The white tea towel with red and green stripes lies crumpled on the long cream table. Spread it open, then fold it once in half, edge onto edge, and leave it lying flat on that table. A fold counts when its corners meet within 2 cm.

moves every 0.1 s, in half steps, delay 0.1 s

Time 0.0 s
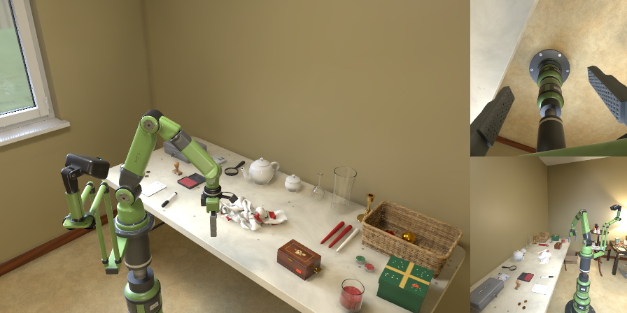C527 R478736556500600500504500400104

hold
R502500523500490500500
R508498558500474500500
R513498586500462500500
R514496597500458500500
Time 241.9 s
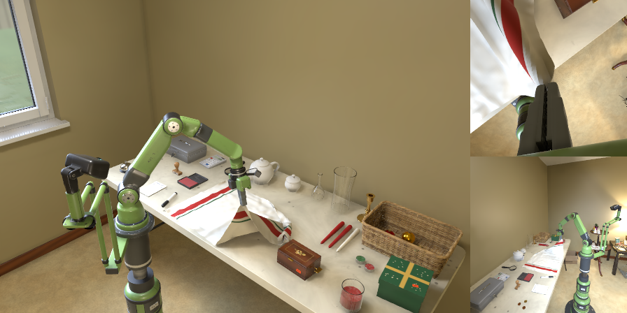C527 R504733589518597483548476416002

R416492577487466503500
R414500577489466503500
R410508576491466504500
R410514576492466506500
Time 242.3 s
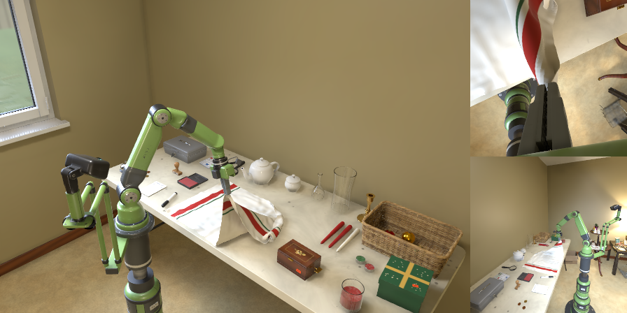C527 R487732604522595479566470432002

R409522573494466509500
R409530573495466511500
R410538569499466512500
R412546568500466515500
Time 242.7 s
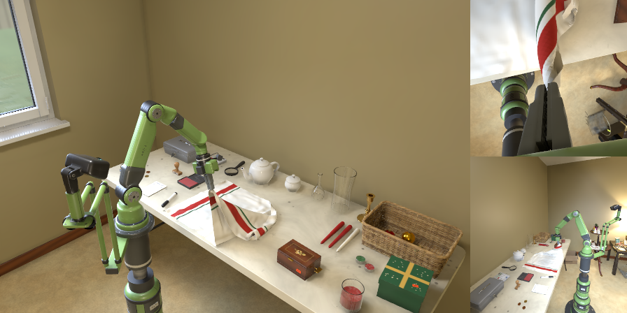C527 R469736618522596480582471451002

R412554568502468515500
R414562569504468516500
R415568565506470518500
R420572562508470519500
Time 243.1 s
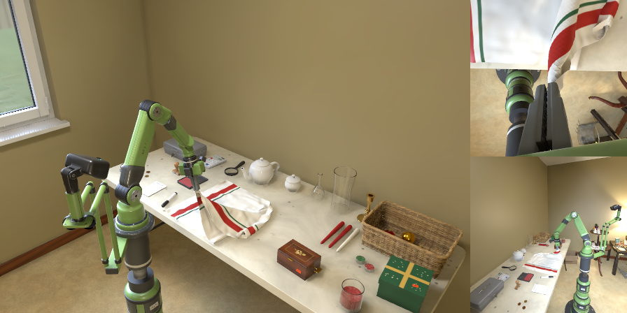C527 R454745630518597485592478468002

R422580562511472521500
R429580558513474522500
R436578554515478522500
R446574548515480521500
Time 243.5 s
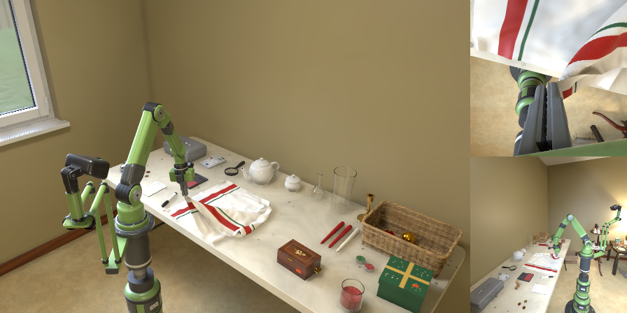C527 R437762643506600493599494488002

R451572545515482521500
R454572542515484522500
R456570540515486522500
R469554533514490516500
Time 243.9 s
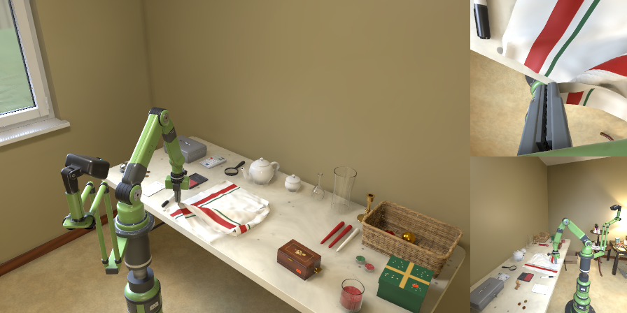C527 R428775650493600501600507499002

R486530521508494508500
hold
hold
hold
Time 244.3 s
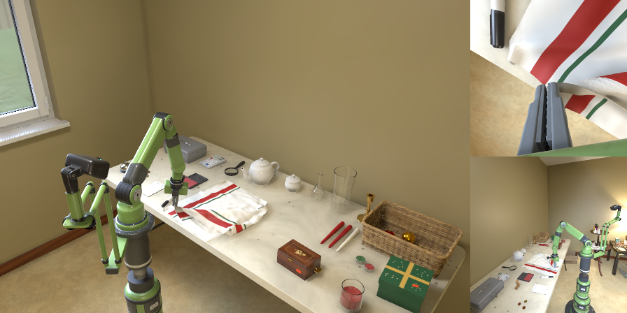C527 R423782655486599507599514504002

hold
R486516513504500509500
R474534528506500516500
R466540537509500521500
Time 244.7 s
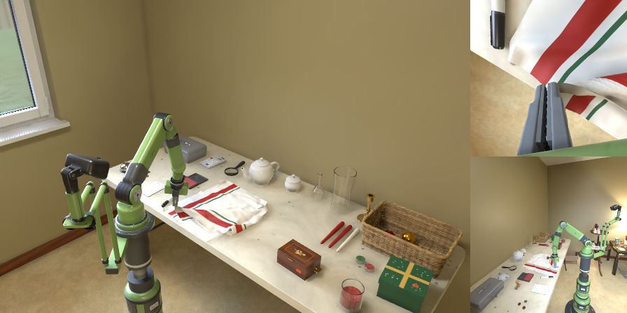C527 R422784656482598508598517504002

R463536538509500521500
R469528533510500519500
R474522528508500517500
R477518523509500515500
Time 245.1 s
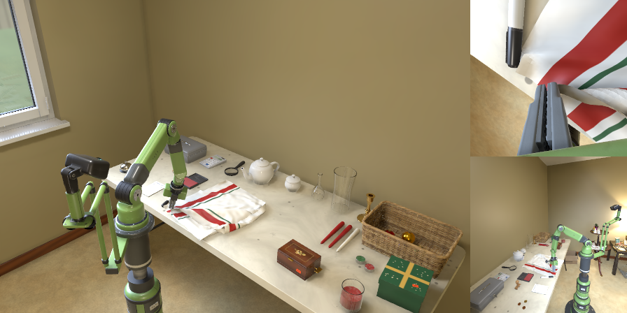C527 R415791663470594513595530506002

R478518519507500512500
R487512511504500507500
hold
hold
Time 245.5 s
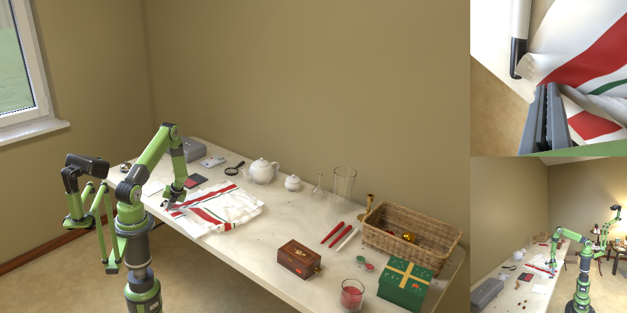C527 R412793666463592517593536507002

hold
hold
R502504501500500500514
R504506499
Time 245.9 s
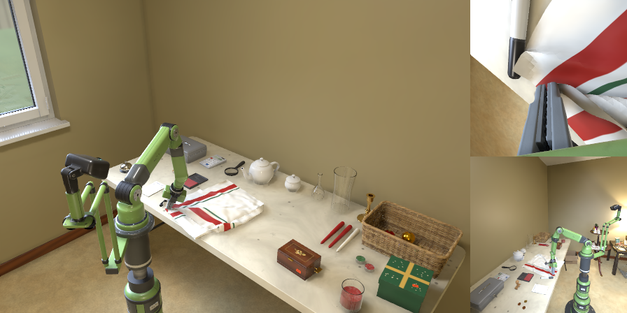C527 R412794666463591517593536507002

hold
R502502499
R503482497499500498500
R507454496499502498540
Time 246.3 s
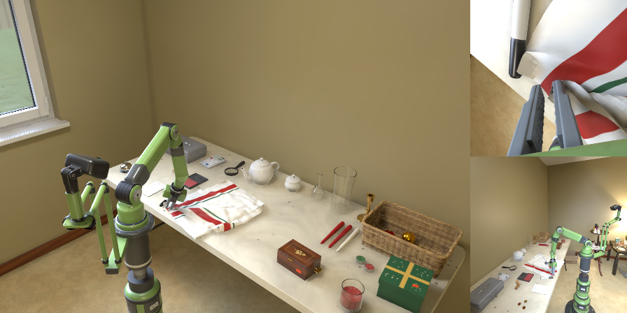C527 R412792666464592516593536507016

R517430490496508493540
R530426479490514489537
R543436470488522484500
R549448461485526479500
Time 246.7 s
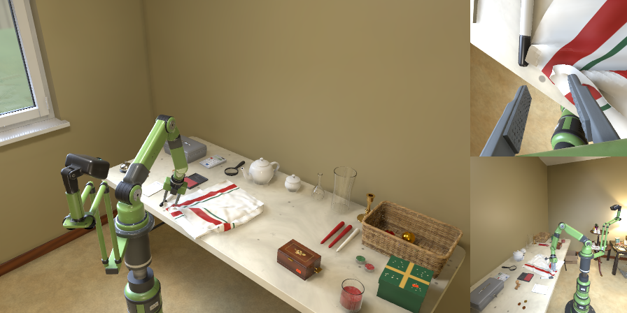C527 R418778662471595515596529497060

R553452456483528477500
R551452455483528477500
R550454457483528479500
R550456457483530479530
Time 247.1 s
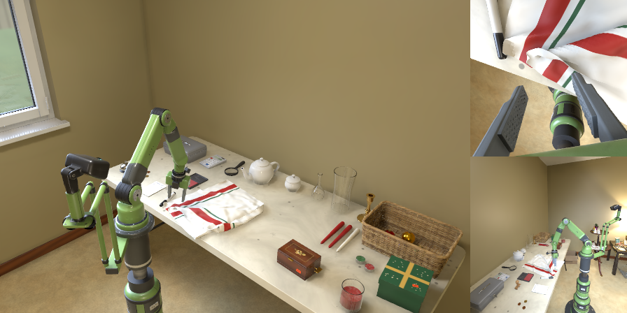C527 R428769654488599508596514476060

R551458455484532481500
R551462453488534484500
R551468455490536489500
R549476455493540494500
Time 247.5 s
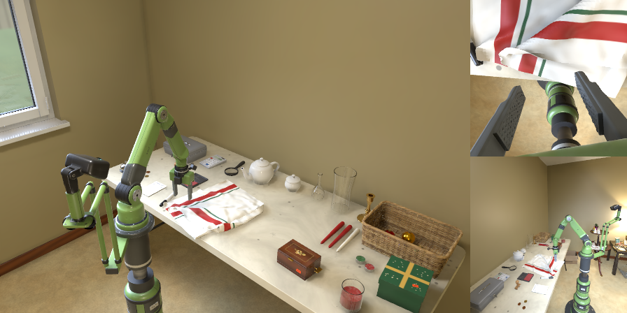C527 R438761645500600501589501454082

R547482456496540499500
R545484456500540500500
R547484456500538500500
R547484456500538500500
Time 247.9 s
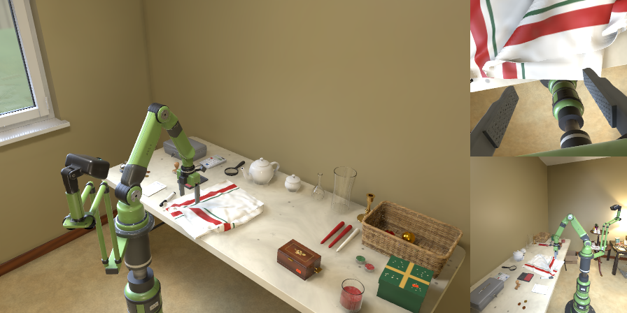C527 R447757636500600500573500432090

R546484458498540499500
R546484458498540499500
R546484458500540500500
R547484456501538498500
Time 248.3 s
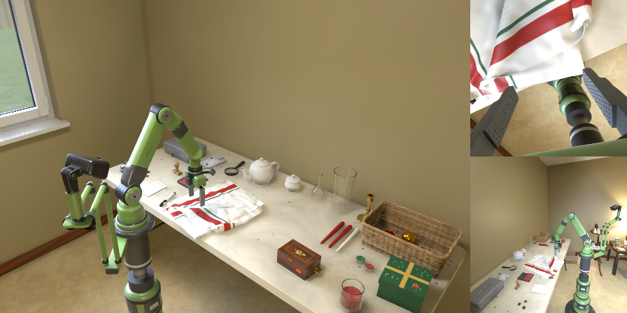C527 R457754628500600500551500414090

R544486458501538498500
R542486459498536499500
R527490474498524499500
hold
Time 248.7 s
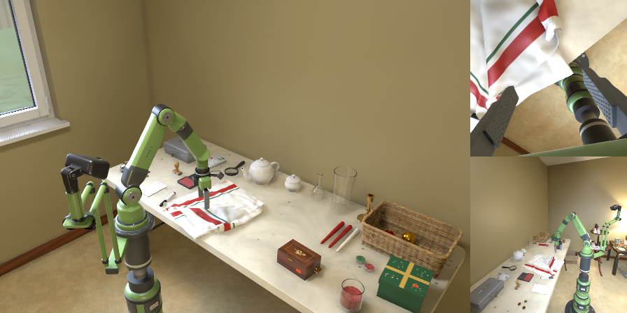C527 R464752621500600500531500405090

R502500499500502500500
hold
hold
R500500500
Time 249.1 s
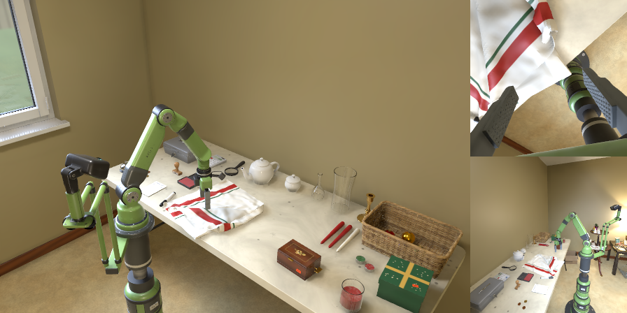C527 R465751620500600500529500404090

R507518512500494500500
R521552532500484500500
R531578547500476500500
R533586554500474500500
R533584556501474498500
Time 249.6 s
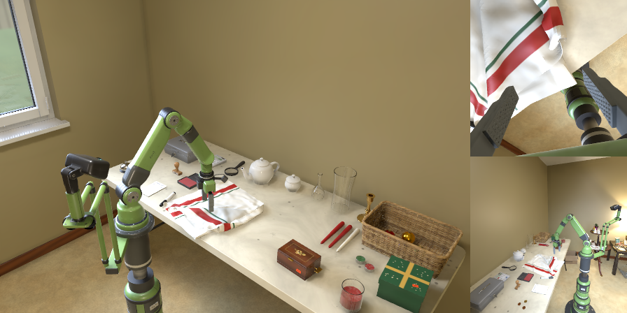C527 R469762627500600500540500408090

R533582556501474498500
R531582556500474500500
R531582556502474501500
R526572544502478499500
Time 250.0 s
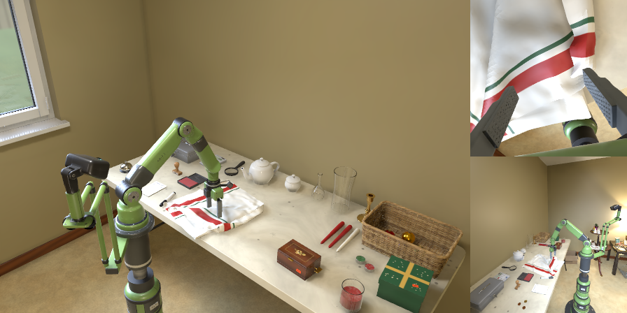C527 R474777637500600499554499416090

R514554524
R504538507
R500534500500500500500
R512526493500498500500
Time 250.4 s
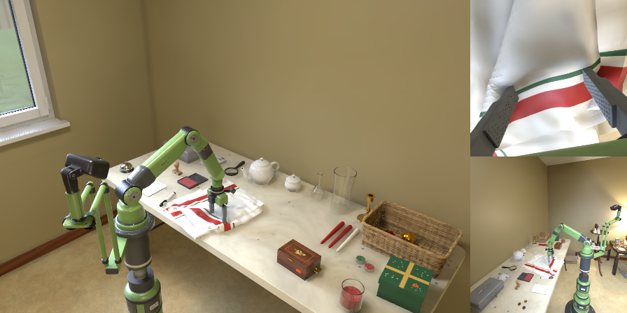C527 R478789642500600500562500421090

R534514482500494500500
R551506472500490500500
R556506467500488500500
R557506465500488500500
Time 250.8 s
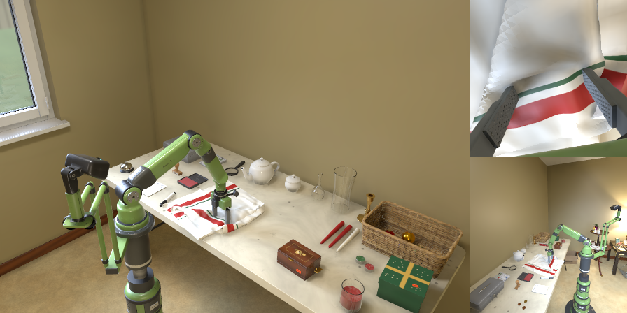C527 R484791639500600500565500424090

R557506465498488499500
R559504464498488499500
R559504464500488500500
R546506473500492500500
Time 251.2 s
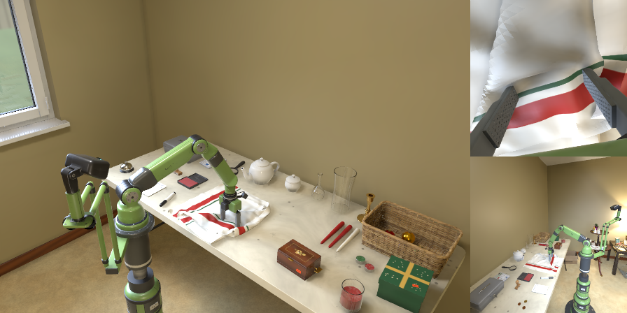C527 R496791633500600500571500430090

R525506484
R506504493498498499500
hold
hold
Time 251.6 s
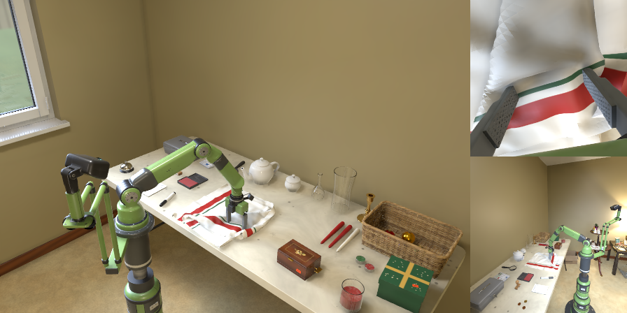C527 R500791630500600500573500432090

R521504485500498500500
R542504472500496500500
R553504462500496500500
R551506464498496499500
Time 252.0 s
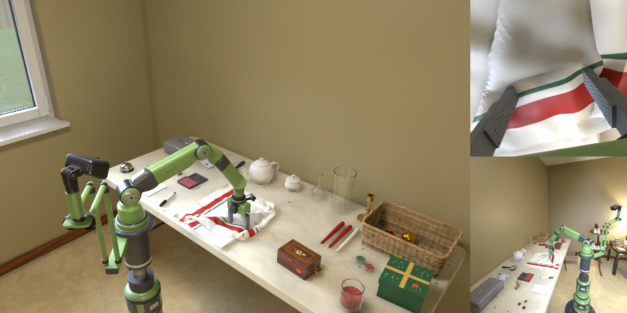C527 R504791628500600500574500433090

R549504463498496499500
R549504463500496500500
R551504462500496500500
R551504464500496500500
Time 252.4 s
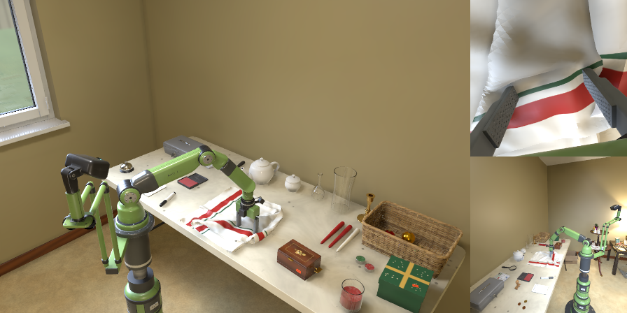C527 R515791620500600500576500435090

R551504464498496499500
R546498465498496499500
R529466475
R511430482500496500500
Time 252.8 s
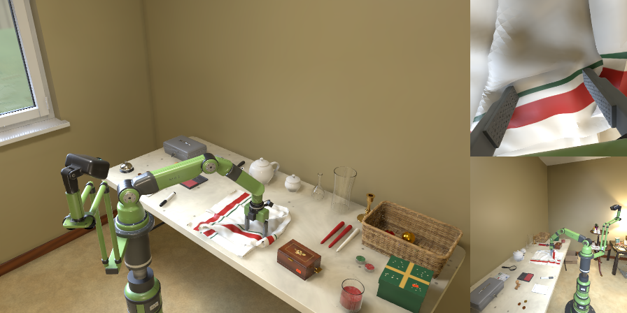C527 R524791613500600500578500437090

R497410472501490498500
R486416451500484500500
R482426433500480500500
R480432427500478500500
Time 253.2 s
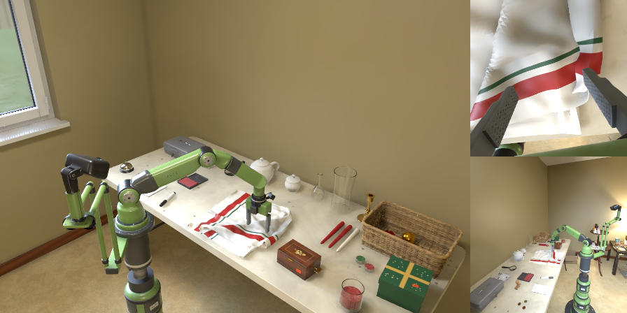C527 R524774606500600500582500443090

R479436422500476500500
R477436422499476502500
R478436424498476501500
R479440428498476501500
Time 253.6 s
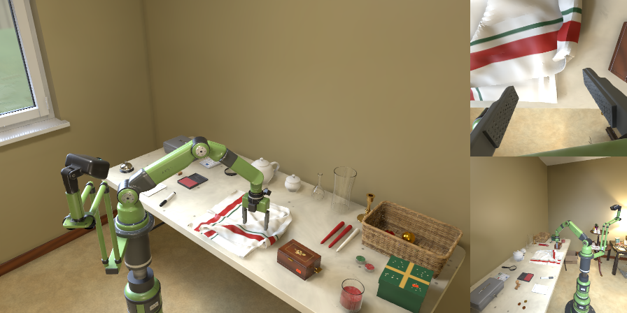C527 R520761591501600500591500457090

R487462453
R494486482500494500500
hold
hold
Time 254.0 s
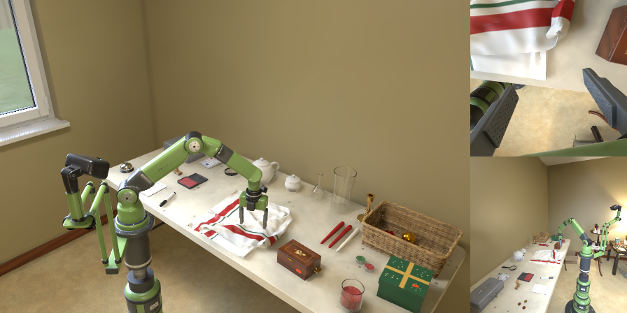C527 R517755583501600500594499466090

hold
R508522508500484500460
R514544516500468500460
R517556521500458500460
R517554521500458500500
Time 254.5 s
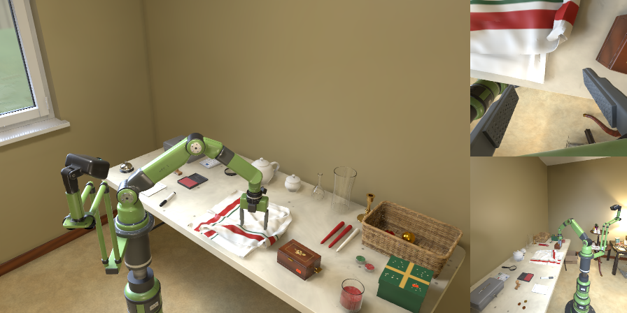C527 R519760585500600500598500479085

R517552521500458500460
R515552522500458500462
R515552522500458500500
R515554521500460500500
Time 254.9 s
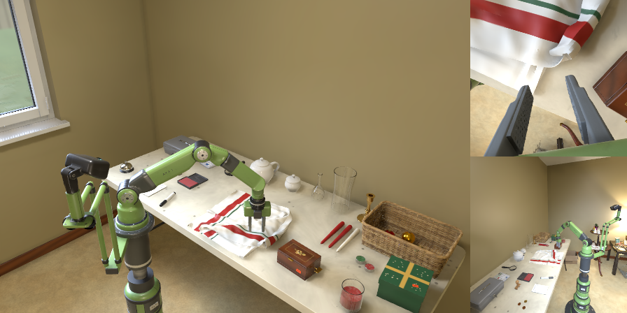C527 R522770589500600500600500505037

R513562520500462500500
R512566518500466500500
R509568513501476498500
R507564506501488498500
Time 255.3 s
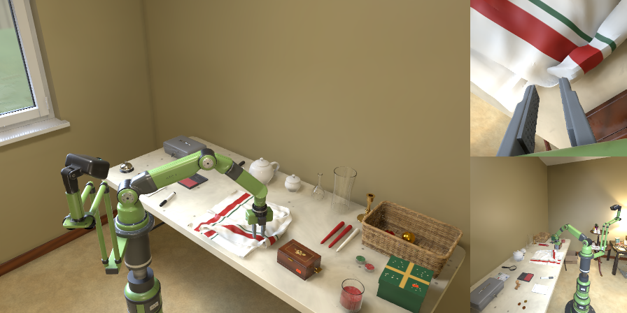C527 R525783593500600500594500533028

R501554502
R500540500500500500493
R504522501
R506510502500500500490
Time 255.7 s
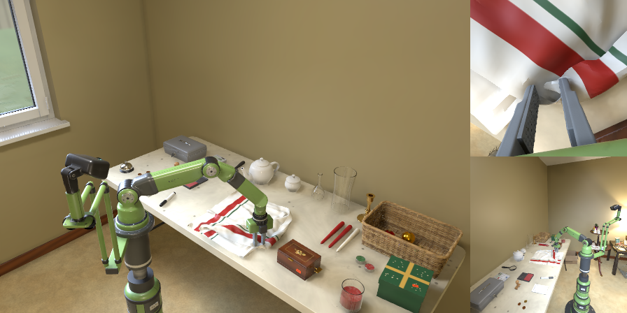C527 R525792594500600500593500536028

R508504502500500500490
R508504502500500500491
R507504504
R509504504500500500495
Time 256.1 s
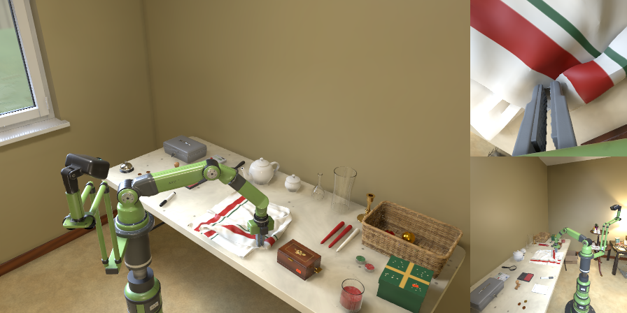C527 R527794594500600500593500536007

R509504504
R508502502
R504502501
hold
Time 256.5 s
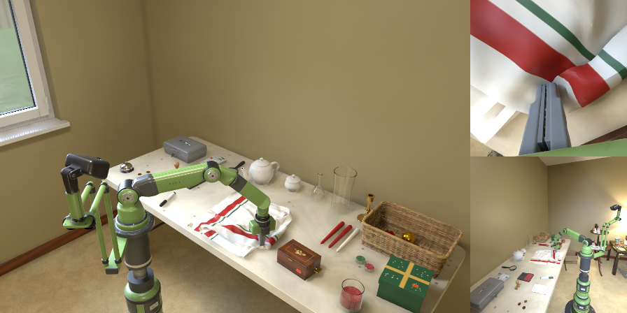C527 R528795595500600500593500536000

hold
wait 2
R504482507
R509464515
R509448521500502500500
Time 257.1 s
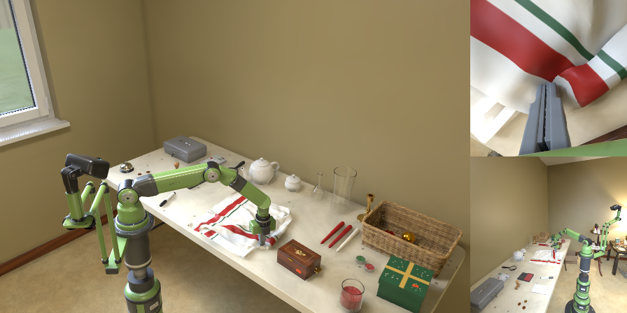C527 R529794595500600500593500536000

R508442525500506500500
R508436531500510500500
R508440531500510500500
R505462520500508500500
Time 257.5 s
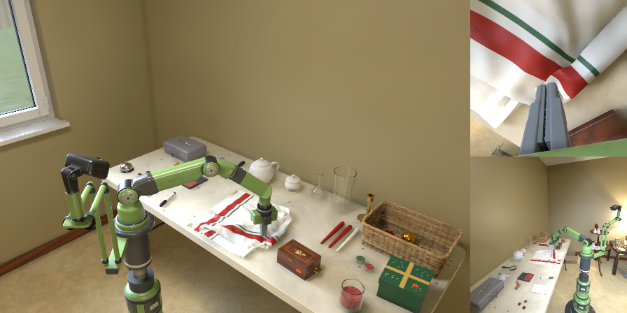C527 R531781601500600500595500532000

hold
hold
hold
R503510490500484500530
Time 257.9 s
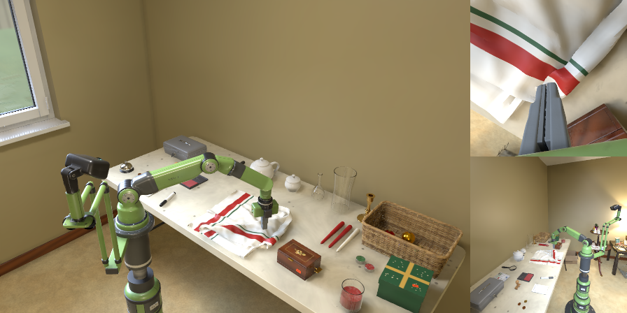C527 R531778603500600500596500529000

R503520482500470500500
R500526477500464500500
R498526477500462500500
R498526477500464500500
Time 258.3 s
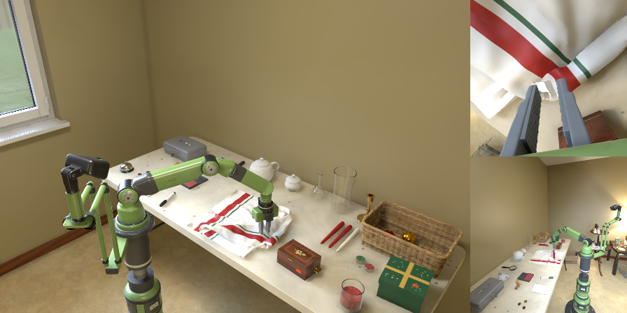C527 R531781600500600500588500547029

R497528479500468500500
R497528487500476500500
R498528491500486500500
R501526496
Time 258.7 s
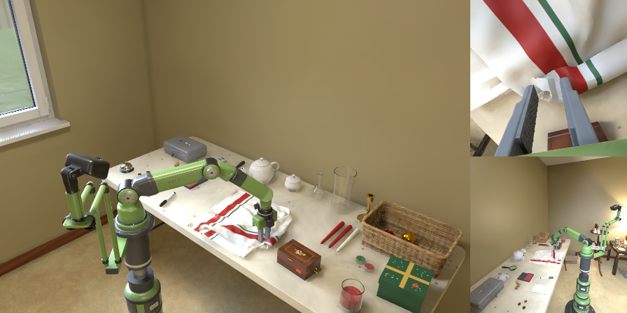C527 R531788596500600500577500564030

R501528498
R500526500
R500526500500500500490
R499518498500500500490
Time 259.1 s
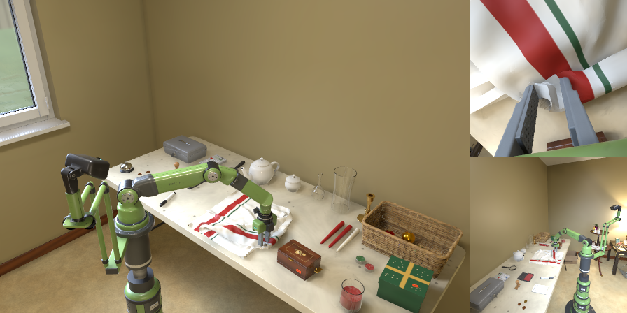C527 R531792596500600500577500564030

R497508497500500500490
R495504495500500500490
R495502495500500500490
R493502494
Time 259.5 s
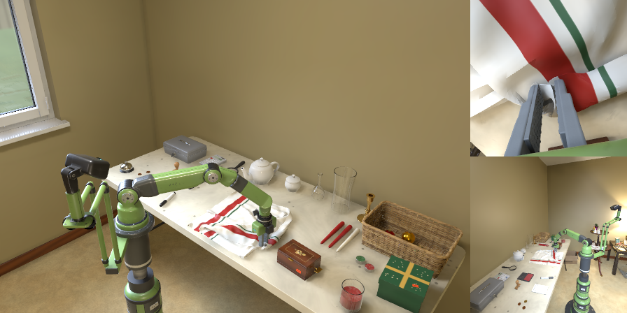C527 R530794595500600500576500564011

R493502496500500500496
R495504497
R495504495500500500495
R493504494
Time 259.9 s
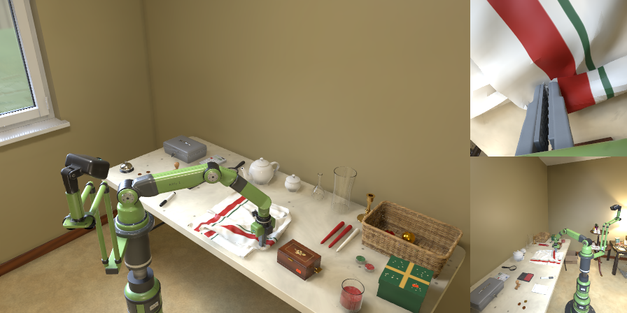C527 R529795594500600500576500565003

R493504496
hold
hold
R498504499
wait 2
R502484507
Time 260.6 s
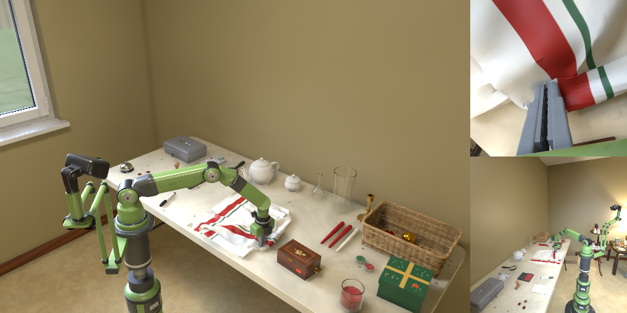C527 R528795593500600500576500565003

R506464516500502500500
R509444527500506500500
R510440534500510500500
R511438538500512500500
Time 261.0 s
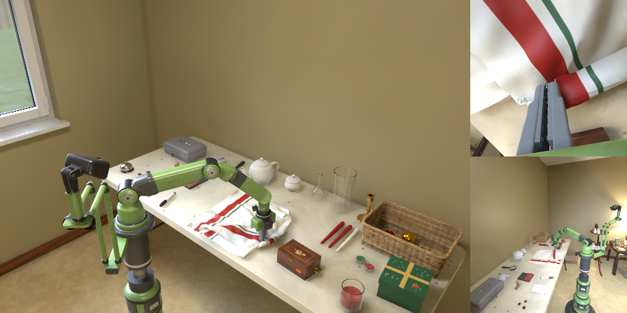C527 R529787597500600500578500563003

R511442536500514500500
R506462524500512500500
hold
R499500502
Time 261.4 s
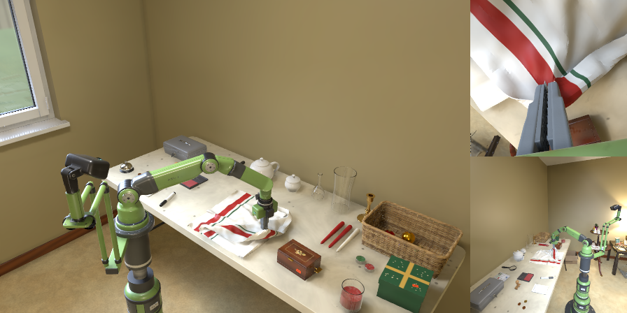C527 R531778603500600500583500556003

hold
hold
R506468524500508500500
R508434550500518500500
R508414566500524500500
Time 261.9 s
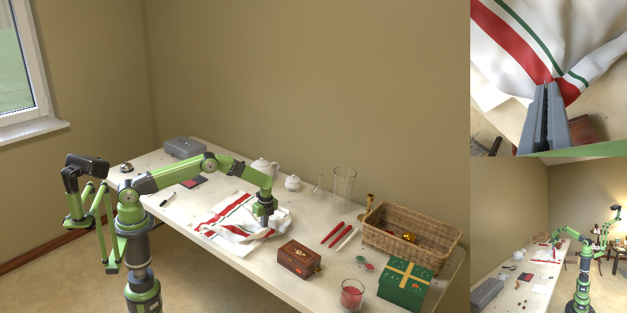C527 R532772607500600500586500551003

R505416567500526500500
R502420573501528498500
R498426578503530497500
R494434585503534497500
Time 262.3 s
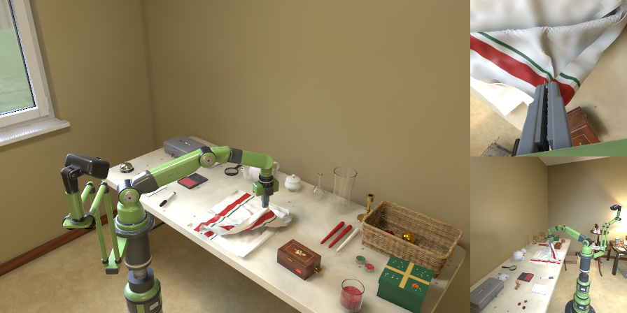C527 R532756622502600500594498534003

R489442588505536495500
R484454593505536495500
R482464594508536494500
R479478598508536494500
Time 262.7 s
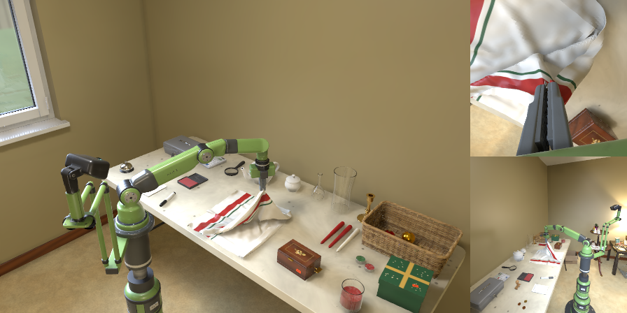C527 R529746640505600503599494510003

R477488597510536492500
R474500599510536494500
R474506599512536495500
R475516597512536495500
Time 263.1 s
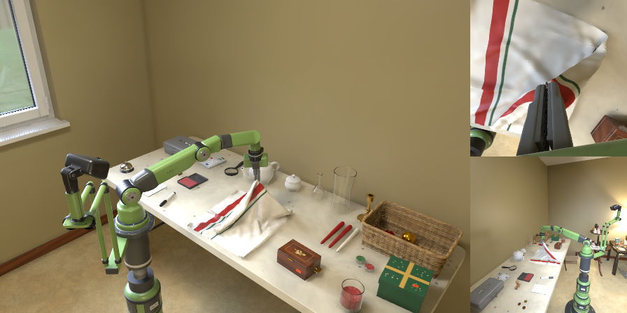C527 R524745660511599507598490485003

R477518587512532495500
R485514556509522498500
R494506523
hold
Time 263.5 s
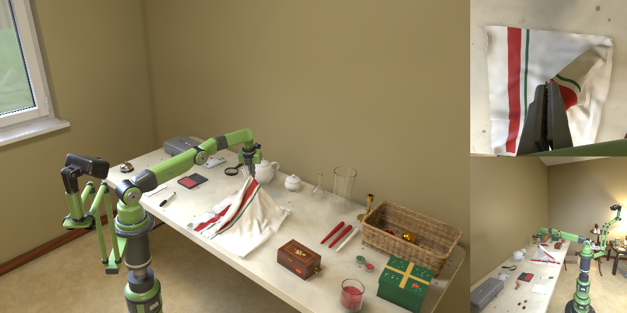C527 R521748671514598511594490469003

hold
hold
hold
hold
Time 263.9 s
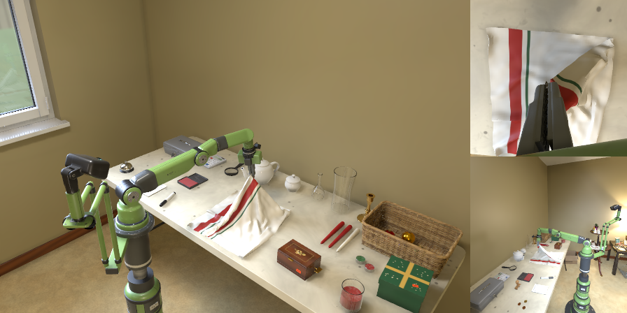C527 R521748671514598511594490469003

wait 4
R502524532507512496500
R505546561517522492500
R502562579521528489500
R500558581523528490500
